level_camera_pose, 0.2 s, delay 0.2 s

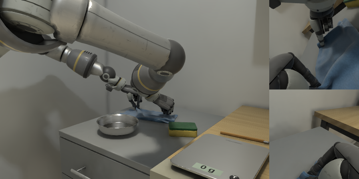R 138 306 992, 12 85 52, 98 -1 -21, 0, tips 14 31 105, 15 43 106, 5 37 56, -8 35 50, -18 34 45. L 13 303 1058, 23 97 7, -97 23 7, 0, tips 10 -32 105, 14 -42 105, 5 -38 53, -8 -36 47, -18 -35 43. Camera 1046, 0 20 98, 100 0 0
R534576498512585552598499479000t500500500i500500500m500500500r500500500l500500500 L503576514523597507403523507000t500500500i500500500m500500500r500500500l500500500

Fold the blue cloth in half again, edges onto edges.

R534577498t500509497i501491497r500500499 Lt504484495i502513494m500501501r500501500
